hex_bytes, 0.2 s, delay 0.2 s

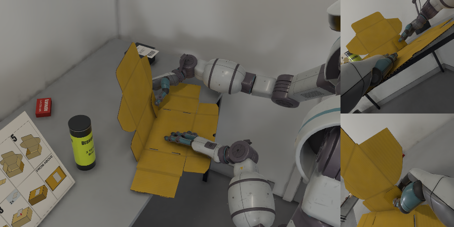R -29 955 1194, -14 26 -96, -97 17 19, 2, tips 22 46 151, 30 70 152, 6 67 153. L 129 1068 984, -36 91 22, 80 42 -43, 31, tips 68 -130 92, 38 -175 122, 8 -186 129. Base. Camera 1810, 3 65 76, 100 -4 0

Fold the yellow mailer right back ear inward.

7F37F97D377E80E817FFF80C8487D28017CC7DF7FF7D87DF7B77B981980C82787ADE88118047FF8008008007F17E27EA800800800
